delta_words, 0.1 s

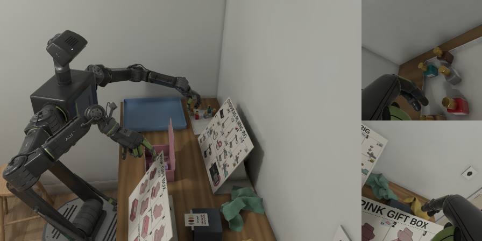R -132 810 964, 20 98 -4, 96 -21 -20, 96, tips 15 -12 123, 23 106 124, 6 106 125, -10 40 66, -21 39 60. L 99 1083 1756, -10 98 14, -80 0 -60, 36, tips 15 -22 124, 24 -73 125, 6 -73 125, -10 -40 66, -21 -39 60. Base. Camera 1142, 1 56 83, 100 -3 0

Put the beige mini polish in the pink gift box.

R right 0t500500500i499500500m499500500r500500500l500500500 L right 1 down 4 near 1 tipaway 0 open 1t500499500i500500500m500500500r500500500l500500500 B500500500
